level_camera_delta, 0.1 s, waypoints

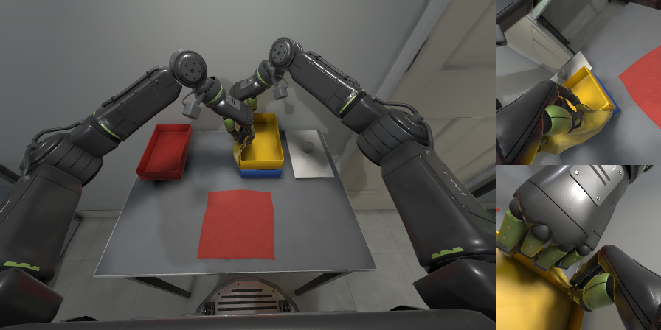R -19 371 504, -4 98 17, -100 -4 -1, 0, tips 16 34 124, 21 48 125, 4 46 125, -13 47 122, -27 49 109. L -28 371 395, -5 100 7, -100 -5 -1, 0, tips 18 -55 121, 20 -71 125, 5 -44 124, -13 -56 122, -27 -57 109. Base. Camera 490, 0 77 63, 100 0 0

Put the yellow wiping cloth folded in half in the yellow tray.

R520502502500499504500t501515495i498490496m500497498r500501500l500500500 L521502500500499507500t499495497i500503499m500502499r500499500l500500500 B500500500
